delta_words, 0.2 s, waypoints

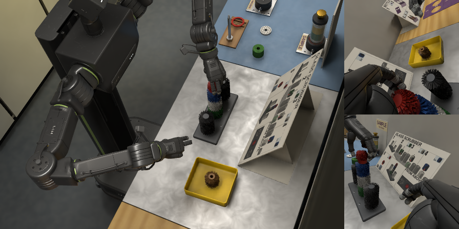R -168 1324 713, -7 86 50, 99 -1 14, 74, tips 12 -4 105, 20 82 106, 5 83 106, -8 34 55, -18 33 50. L -32 1336 942, -1 100 1, -32 -2 95, 49, tips 13 -8 105, 20 -70 105, 6 -71 106, -9 -34 55, -18 -33 50. Base. Camera 1555, -11 84 53, 99 13 0

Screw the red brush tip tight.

R right 0 tipaway 0 open 1t500499500i500500500m500500500r500501499l500500500 L right 2 up 2 near 1 tipnear 1 ccw 32 tipright 1 open 1t500500500i500500500m500500500r500500500l500500500 B500500500
